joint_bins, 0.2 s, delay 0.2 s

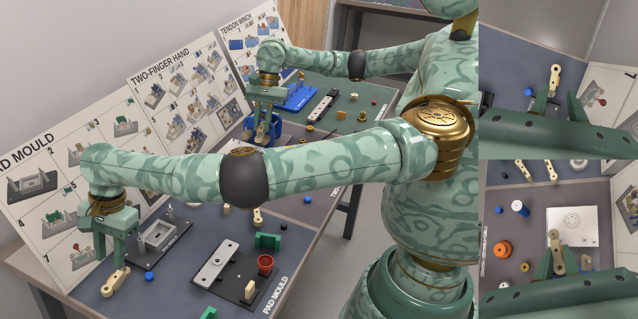R joints 70 21 -56 85 -137 110 -84, 529 -39 897, -9 43 -90, 98 21 0, 19. L joints 99 49 -107 52 -120 93 74, 589 522 869, -2 21 -98, 99 11 1, 34. Torso joints 272. Base. Camera 70 906 1539, 40 -71 -58, -87 -49 0

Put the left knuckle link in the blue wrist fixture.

128 128 128 128 128 128 128 0 128 128 128 128 128 128 128 78 128 128 128 128
